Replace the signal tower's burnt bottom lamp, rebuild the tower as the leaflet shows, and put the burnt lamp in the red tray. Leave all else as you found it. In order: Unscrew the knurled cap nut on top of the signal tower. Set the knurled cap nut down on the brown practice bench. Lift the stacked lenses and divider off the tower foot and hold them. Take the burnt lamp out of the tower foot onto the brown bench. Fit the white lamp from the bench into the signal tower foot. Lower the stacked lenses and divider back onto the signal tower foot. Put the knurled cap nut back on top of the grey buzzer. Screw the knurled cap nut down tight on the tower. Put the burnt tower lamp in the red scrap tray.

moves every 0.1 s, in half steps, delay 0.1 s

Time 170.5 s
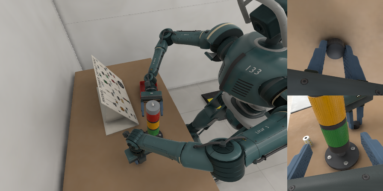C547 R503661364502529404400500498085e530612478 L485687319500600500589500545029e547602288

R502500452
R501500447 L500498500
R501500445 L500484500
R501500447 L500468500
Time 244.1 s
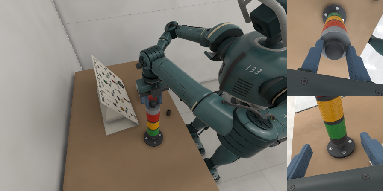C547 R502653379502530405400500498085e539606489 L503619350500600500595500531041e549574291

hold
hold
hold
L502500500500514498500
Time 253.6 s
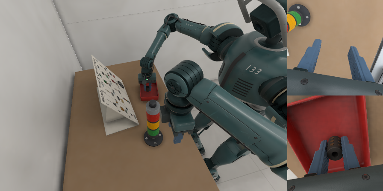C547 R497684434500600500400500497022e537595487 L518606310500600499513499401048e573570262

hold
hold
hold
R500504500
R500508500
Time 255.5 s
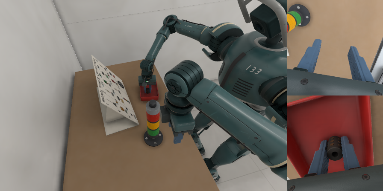C547 R497688434500600500400500497026e536596487 L518606310500600499513499401048e573570262

hold
hold
hold
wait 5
R500486500
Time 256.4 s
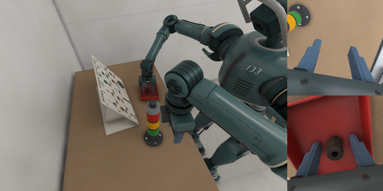C547 R497688434500600500400500497050e536596487 L518606310500600499513499401048e573570262

R500468500
R500456500
R500450500
R500438500
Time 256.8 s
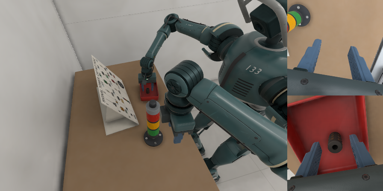C547 R497682434500600500400500497050e538594488 L518606310500600499513499401048e573570262

R500428500
R502422500
R502420500
R500434500e508480503
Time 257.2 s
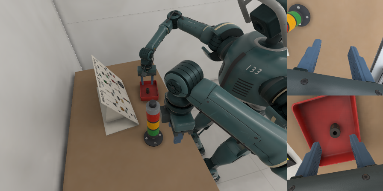C547 R497666434500600500400500497050e541591491 L518606310500600499513499401048e573570262

R500452500e502482498
R500474500
R500492500
hold
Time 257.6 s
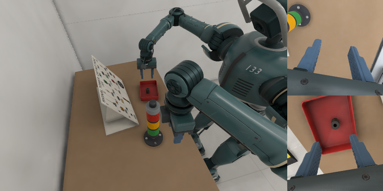C547 R497655434500600500400500497050e543588492 L518606310500600499513499401048e573570262

hold
R500500500
hold
hold
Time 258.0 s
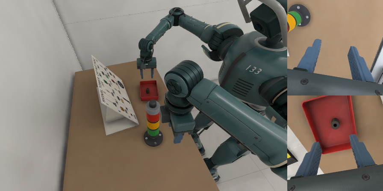C547 R497655434500600500400500497050e543587492 L518606310500600499513499401048e573570262

hold
hold
hold
hold
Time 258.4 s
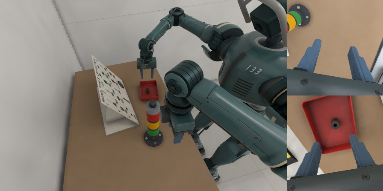C547 R497655434500600500400500497050e543587492 L518606310500600499513499401048e573570262

done
